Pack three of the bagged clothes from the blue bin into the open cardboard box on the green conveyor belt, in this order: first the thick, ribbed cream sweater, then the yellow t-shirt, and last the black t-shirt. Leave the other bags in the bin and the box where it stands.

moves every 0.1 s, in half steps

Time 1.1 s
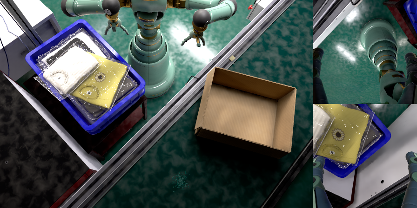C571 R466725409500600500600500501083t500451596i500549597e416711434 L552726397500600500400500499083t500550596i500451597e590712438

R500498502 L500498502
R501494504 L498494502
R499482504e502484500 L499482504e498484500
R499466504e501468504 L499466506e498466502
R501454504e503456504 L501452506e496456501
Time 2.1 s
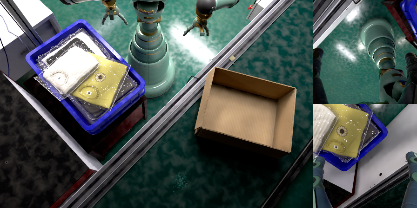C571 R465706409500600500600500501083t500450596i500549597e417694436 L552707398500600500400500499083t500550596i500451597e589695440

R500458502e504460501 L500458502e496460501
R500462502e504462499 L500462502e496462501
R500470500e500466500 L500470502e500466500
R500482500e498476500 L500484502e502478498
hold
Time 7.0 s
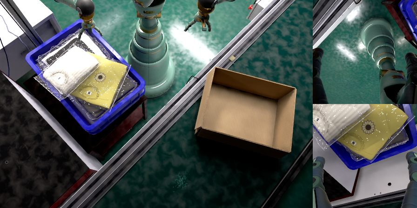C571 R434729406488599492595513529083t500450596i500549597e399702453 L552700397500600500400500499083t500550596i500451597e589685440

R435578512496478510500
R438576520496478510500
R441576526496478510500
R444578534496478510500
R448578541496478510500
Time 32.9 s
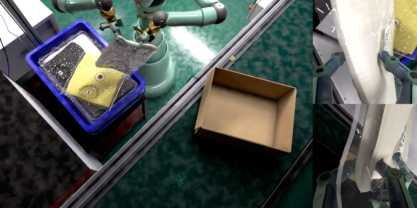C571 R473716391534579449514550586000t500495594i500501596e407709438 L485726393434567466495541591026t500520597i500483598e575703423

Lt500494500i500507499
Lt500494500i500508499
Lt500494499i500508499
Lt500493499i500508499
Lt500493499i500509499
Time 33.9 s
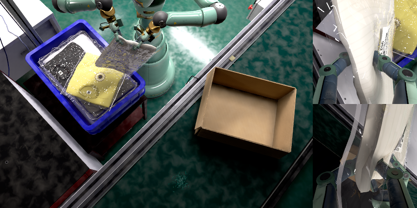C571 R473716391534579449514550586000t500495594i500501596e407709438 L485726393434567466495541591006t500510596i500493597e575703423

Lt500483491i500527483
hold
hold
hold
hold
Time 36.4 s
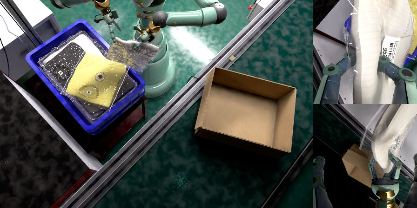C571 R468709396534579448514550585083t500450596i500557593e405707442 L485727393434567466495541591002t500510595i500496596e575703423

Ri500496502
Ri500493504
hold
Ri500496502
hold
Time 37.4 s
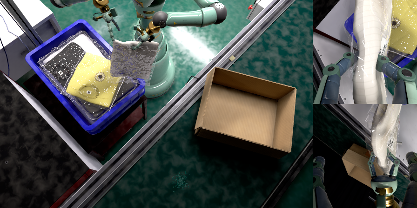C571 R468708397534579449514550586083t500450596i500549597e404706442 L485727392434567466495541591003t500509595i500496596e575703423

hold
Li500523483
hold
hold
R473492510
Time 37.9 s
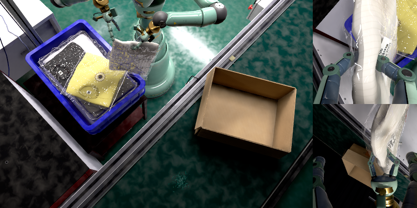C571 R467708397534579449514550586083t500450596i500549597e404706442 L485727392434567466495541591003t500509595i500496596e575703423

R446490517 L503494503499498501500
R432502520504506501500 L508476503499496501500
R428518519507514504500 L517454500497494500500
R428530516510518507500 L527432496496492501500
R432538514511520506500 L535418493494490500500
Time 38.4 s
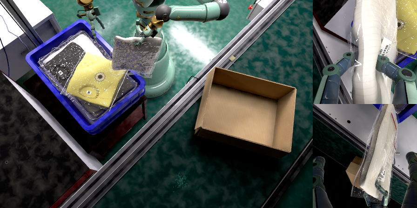C571 R447712401526583451521545587083t500450596i500549597e396709456 L489716391436566461490543590003t500509595i500496596e576699424

R436546510513522507500 L547414487494486500500e518460524
R439550507514524508500 L555414484493484499500
R441552506514524508500 L564416484492482500500
R439552507514526508500 L568420483492480500500
R442556513514524508500 L572428478492478497500
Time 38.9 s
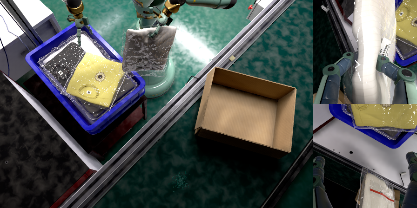C571 R430727403510590458538536585083t500450596i500549597e393712468 L505694386444563446476550583003t500509595i500496596e583691432

R446558520513522507500 L576434474492476497500
R451562524511520506500 L582440471492476497500
R453562527511518506500 L585446471492474497500e520486525
R459562533510516507500 L586454470492474497500e518490524
R462562538509514506500 L590460468492472497500e516494521
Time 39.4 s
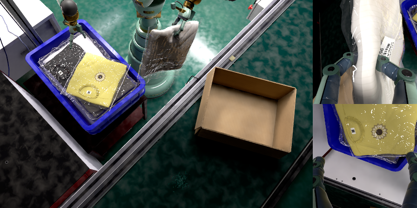C571 R416744410498594467551529581083t500450596i500549597e392711481 L528679377461560430459556572003t500509595i500496596e588687439

R468560544507510504500 L590466463492472497500e511496514
R471558547506508503500e504494544 L589470459492470497500e506496508
R473560550506508503500e504496541 L590478457494468497500e503498506
R473562550506508503500 L590484457494468497500e500500500
R473562550507506501500 L589488456496468499500e497498497
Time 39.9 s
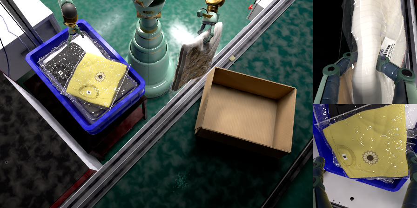C571 R408762423493596473557526578083t500450596i500549597e393709493 L552673364484557419442561554003t500509595i500496596e590686441

R473562550507506501500 L589494456497468497500e494498494
R475564551506508503500 L589496453497468497500e489498489
R475564551506508503500 L587500449497468497500e482498485
R473562550506506503500 L585498452496468499500
R473560547506506503500 L580496456496470499500
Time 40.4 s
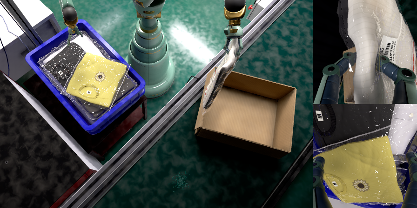C571 R401779436490597479561523576083t500450596i500549597e395707499 L577673351510555417430563533002t500509595i500496596e586685438

R478554543506508503500 L571496463499474499500i500523484
R482548538506506503500 L559498469499478499500
R483540534504504501500 L545500477499482499500
R485530527504504501500 L534500486499486499500
R490516516 L520498494
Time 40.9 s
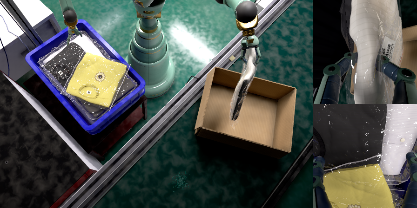C571 R396791444487598485564520574083t500450596i500549597e394706498 L590673343524554420426564521001t500509595i500497596e578684432

hold
R500500503
L499498504499500499500
hold
hold
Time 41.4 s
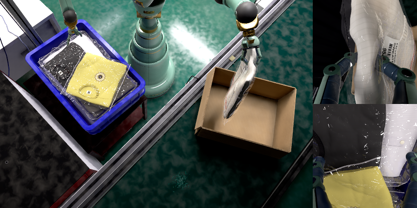C571 R395791445487598485564520574083t500450596i500549597e394707498 L590673343525554419426565520001t500509595i500497596e577683431

hold
hold
hold
R500498500
L501498504
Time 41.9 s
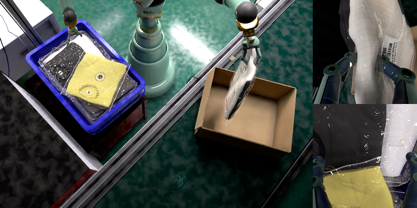C571 R395791444487598485564520574083t500450596i500549597e394707498 L590673343525554419426565520001t500509595i500497596e577683432

hold
hold
hold
hold
hold
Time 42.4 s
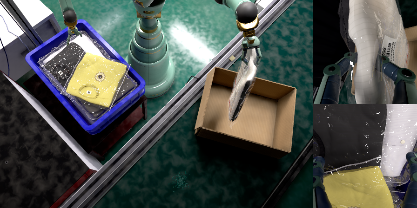C571 R395791444487598485564520574083t500450596i500549597e394707498 L590673343525554419426565520001t500509595i500497596e577684431

hold
R497528503499504501500
R494558503499510501500
R496576501500512500500
R496584501500510500500
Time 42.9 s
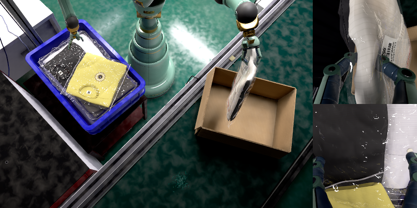C571 R394804444486598485569521569083t500450596i500549597e393711491 L590673343525554419426565520001t500509595i500497596e577684431

R497580503499506501500
R499568501
R500554500
R501540501
R501520501
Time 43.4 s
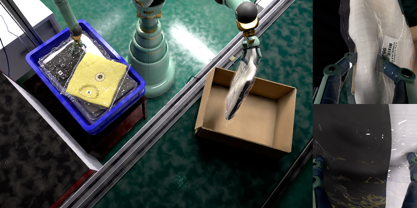C571 R394820444485598485570521568083t500450596i500550596e392720478 L590673343525554419426565520001t500509595i500497596e577683432

hold
R500500503500500500500
hold
Rt500501500
Ri500498501
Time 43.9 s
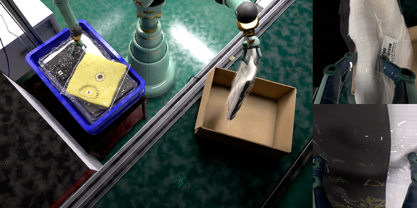C571 R394820444485598485570521568083t500449596i500550596e392721477 L590673343525554419426565520001t500509595i500497596e577683432

Rt500502500
Rt500502501
Rt500502501
E502500
Rt500502501i500497502 E517496
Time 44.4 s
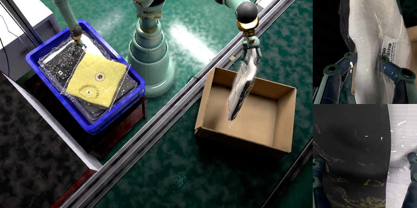C571 R394820444485598485570521568083t500450596i500550596e392721477 L590673343525554419426565520001t500509595i500497596e577684432

E546489
E580480
E609473
Ri500497501 E625469
E625469
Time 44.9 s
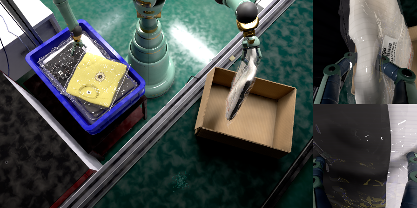C571 R394820444485598485570521568083t500450596i500550597e392721477 L590673343525554419426565520001t500509595i500497596e577683432

Ri500497501 E609473
Ri500497501 E578480
hold
hold
hold
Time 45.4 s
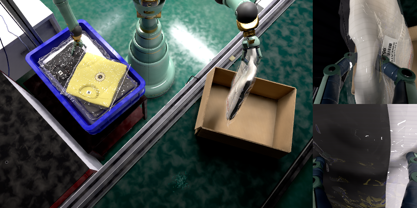C571 R394820444485598485570521568083t500450596i500549597e392721477 L590673343525554419426565520001t500509595i500497596e577683432

hold
Rt500502501
hold
hold
hold
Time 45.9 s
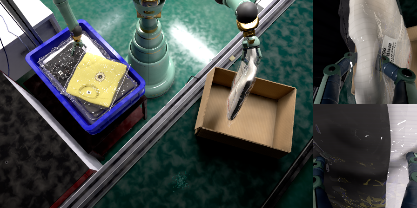C571 R394820444485598485570521568083t500451597i500549597e392721477 L590673343525554419426565520001t500509595i500497596e577683432

Ri500497500
hold
hold
Ri500498501
hold
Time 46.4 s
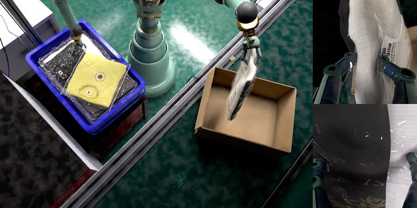C571 R394820444485598485570521568083t500451597i500549596e392721477 L590673343525554419426565520001t500509595i500497596e577683432

hold
hold
Rt500501500
hold
L508508502
L520526501
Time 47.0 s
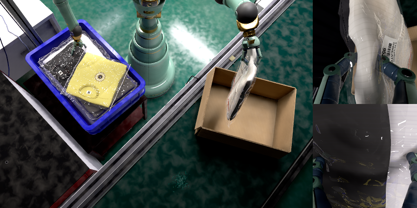C571 R394820444485598485570521568083t500450596i500549596e392721477 L591674343525554419426565520001t500509595i500497596e578684432

Ri500498502 L534544500
L544552498498500498500
L548560496498500496500
Ri500497501 L546564494
L544564494498502498500
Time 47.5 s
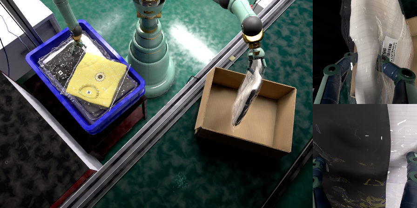C571 R394820444485598485570521568083t500450596i500550597e392721477 L601688341526553419427566520001t500509595i500497596e586693433

L544564496498502498500e518528503
Rt500502501 L542566496500500496500
L540570496
R500500500 L536572494498500498500
L534570494498500498500
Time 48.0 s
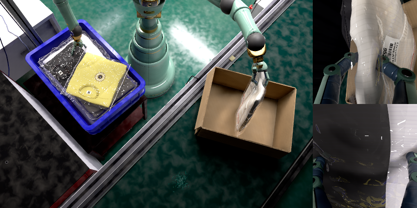C571 R394820444485598485570521568083t500451596i500549597e392721477 L614709338527552419429568520001t500509595i500497596e590702434

L520570495
L498568498500498498500
L470556505502498498500
L441538513502498500500
L425528517504496502500e513502515
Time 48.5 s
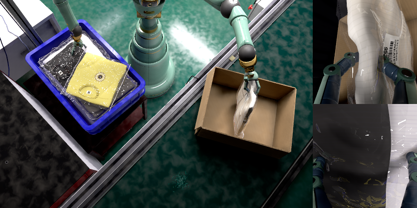C571 R394820444485598485570521568083t500451596i500549597e392721477 L610725338528552420430568520001t500509595i500497596e593709436

Ri500497500 L423524516506496504500e504498504
L425526513506496506500e498502496
Rt500501500 L427534513508496508500e494504492
Ri500498501 L436542509509496512500
L448552504511494517500
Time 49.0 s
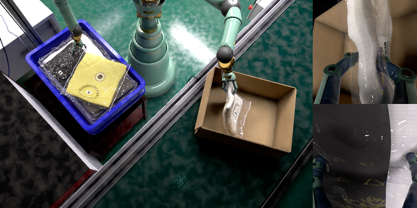C571 R394820444485598485570521568083t500450596i500549596e392721477 L590734341527559424424562521002t500510596i500497596e593710435

L472564499513494521500
Rt500501501 L500572492513496523500
L521576489513496521500
Rt500502501 L527576489511496517500
L524568491509498512500
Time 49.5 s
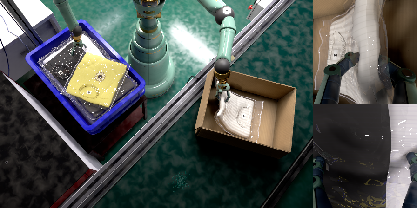C571 R394820444485598485570521568083t500450596i500549596e392721477 L590755338519572434414544524001t500510596i500498596e587718430

Ri500498502 L522558493508498510500
L518550497506498508500
L512542499t500485493i500523483
L508526500502500502500
Rt500502501i500496501 Li500525482
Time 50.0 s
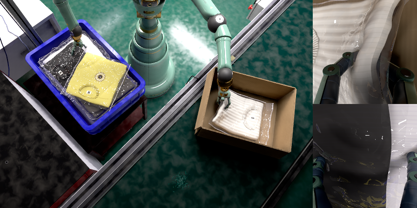C571 R394820444485598485570521568083t500451597i500550597e392721477 L594768336515576437411538525001t500507594i500494597e581724426

hold
Li500526481
Lt500485492
hold
hold
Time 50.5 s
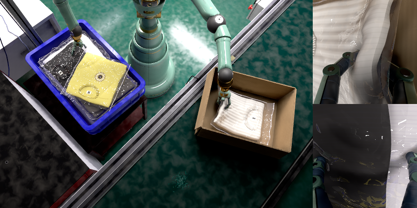C571 R394820444485598485570521568083t500451597i500549597e392721477 L594768336515577437411538525002t500507595i500495597e580724426

Rt500501500 L498496504
hold
Ri500498500
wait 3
Rt500502501
hold
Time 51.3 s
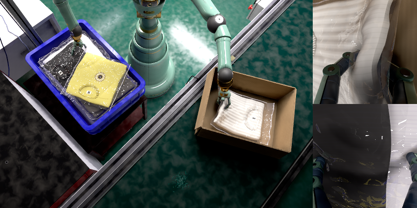C571 R394820444485598485570521568083t500451597i500549596e392721477 L594768336515577437411538525002t500507595i500495597e580724426

Ri500499501
Rt500502501i500499502
hold
hold
Rt500502501i500497501
hold
Ri500497501
Ri500497501
Rt500501500
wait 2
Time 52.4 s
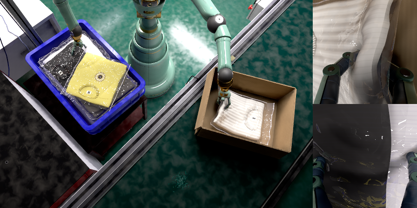C571 R394820444485598485570521568083t500451596i500549597e392721477 L594768336515577437411538525002t500507595i500495597e580724426

Rt500501500
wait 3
Ri500497500
Rt500502501
hold
Rt500503501
Rt500503501
hold
Rt500502501i500498502
hold
Rt500503501
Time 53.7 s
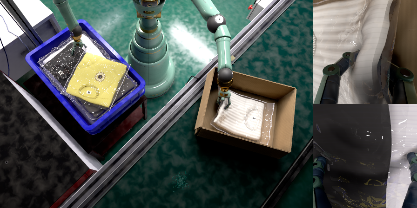C571 R394820444485598485570521568083t500452597i500550596e392721477 L594768336515577437411538525002t500507595i500494597e580724426

hold
hold
Rt500502501i500497501
hold
Ri500497501
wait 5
Rt500501501
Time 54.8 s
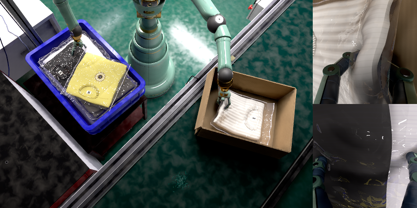C571 R394820444485598485570521568083t500452597i500549597e392721477 L594768336515577437411538525002t500507595i500495597e580724426

hold
Rt500501500
hold
Rt500501500i500498501
hold
Rt500501500
Rt500501500
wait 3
Rt500502501
hold
hold
Rt500503501
Lt500489494i500522485
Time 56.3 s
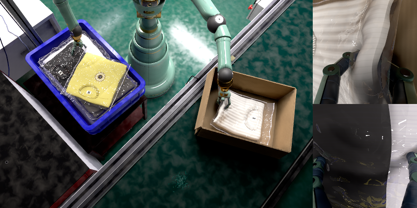C571 R394820444485598485570521568083t500451597i500549597e392721477 L594768336515577437411538525002t500507595i500494597e580724426

Lt500505501i500502497
Rt500502501 Lt500524503i500477501
Rt500502501 Lt500529501i500468500
Lt500526498i500468498
Lt500518496i500478496
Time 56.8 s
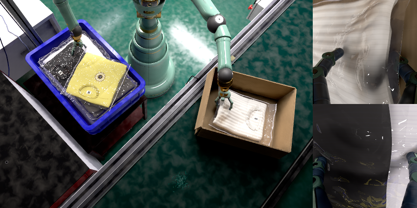C571 R394820444485598485570521568083t500452597i500549597e392721477 L594768336515577437411538525050t500533598i500472599e580724426

Lt500511497i500493498
Lt500505498i500501500
Lt500500499
Lt500495501
L498488508t500493502
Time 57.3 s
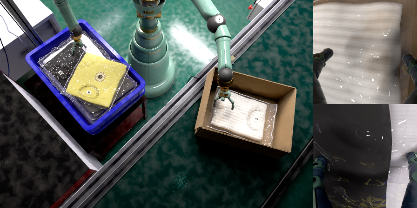C571 R394820444485598485570521568083t500452597i500549597e392721477 L594768336515577437411538525073t500545594i500461597e580724426

L497472516t500494502
Ri500497501 L497452526t500496502e537468522
L494436534t500498501
L494424538500502502500
L496416536502504502500
